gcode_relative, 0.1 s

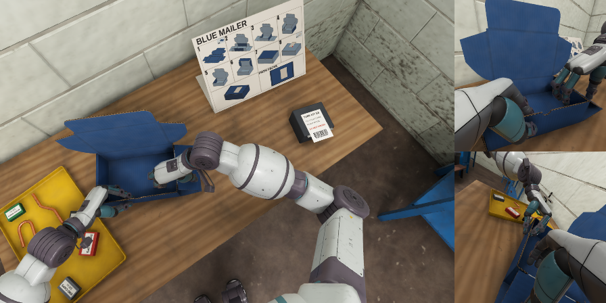R 557 -79 66, 3 7 -100, 31 95 8, 86, tips 19 -14 151, 30 90 154, 6 96 154. L 563 85 58, -9 -57 -81, -95 31 -11, 0, tips 22 -47 153, 30 -64 155, 5 -63 154. Base. Camera 286 -161 978, 30 -13 -94, -41 -91 0

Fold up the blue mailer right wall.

T1 G91 G1 X0.0 Y0.0 Z0.0 A0.0 B0.0 C0.0 S33.6
